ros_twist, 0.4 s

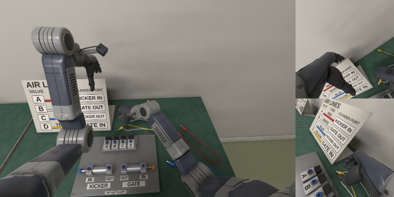R 504 117 90, -13 34 -93, 84 54 8, 15, tips 15 26 124, 15 67 125, 6 43 74, -10 40 66, -21 39 60. L 560 194 343, 0 0 -100, -100 0 0, 96, tips 15 12 123, 21 -106 124, 4 -106 125, -13 -107 122, -28 -104 102. Base. Camera 114 -3 695, 68 -3 -74, -5 -100 0

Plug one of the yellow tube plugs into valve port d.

right_twist: {linear: {x: 0.036, y: 0.015, z: -0.090}, angular: {x: 0.25, y: 0.31, z: -0.17}}
right_gripper: {position: 0.014}
right_thumb: {thumb_x: 0.000, thumb_y: 0.000, thumb_z: 0.000}
right_index: {index_x: 0.000, index_y: 0.000, index_z: 0.000}
right_middle: {middle_x: 0.000, middle_y: 0.000, middle_z: 0.000}
right_ring: {ring_x: 0.000, ring_y: 0.000, ring_z: 0.000}
right_little: {little_x: 0.000, little_y: 0.000, little_z: 0.000}
left_twist: {linear: {x: 0.000, y: 0.000, z: 0.000}, angular: {x: 0.00, y: 0.00, z: 0.00}}
left_gripper: {position: 0.096}
left_thumb: {thumb_x: 0.000, thumb_y: 0.000, thumb_z: 0.000}
left_index: {index_x: 0.000, index_y: 0.000, index_z: 0.000}
left_middle: {middle_x: 0.000, middle_y: 0.000, middle_z: 0.000}
left_ring: {ring_x: 0.000, ring_y: 0.000, ring_z: 0.000}
left_little: {little_x: 0.000, little_y: 0.000, little_z: 0.000}
cmd_vel: {linear: {x: 0.000, y: 0.000}, angular: {z: 0.000}}
